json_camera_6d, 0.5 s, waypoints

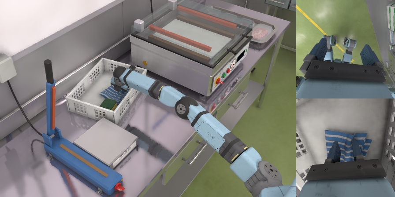R -149 -57 1851, -8 38 92, 89 44 -10, 33. L -39 543 1061, -1 75 66, -15 -66 74, 94. Camera 2071, 1 -75 -66
{"right": {"position": [-0.149, -0.057, 1.851], "rotation": [0.443, -0.816, 0.370, 0.893, 0.438, -0.105], "gripper": 0.033}, "left": {"position": [-0.039, 0.543, 1.061], "rotation": [-0.989, 0.091, -0.115, -0.146, -0.656, 0.740], "gripper": 0.094}}

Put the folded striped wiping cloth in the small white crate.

{"right": {"position": [-0.148, -0.056, 1.852], "rotation": [0.440, -0.821, 0.364, 0.895, 0.433, -0.107], "gripper": 0.023}, "left": {"position": [-0.039, 0.543, 1.061], "rotation": [-0.989, 0.091, -0.115, -0.146, -0.656, 0.740], "gripper": 0.094}}
